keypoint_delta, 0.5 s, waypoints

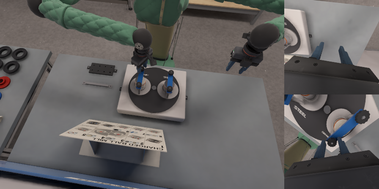R 3 721 521, 0 100 0, -63 0 -77, 39. L 446 641 457, 0 100 0, 96 0 -29, 50. Base. Camera 903, 0 89 45, 100 0 0

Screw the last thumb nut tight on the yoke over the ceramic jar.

R499500500478500472524499528 L500500500500500500500500500 B500500500
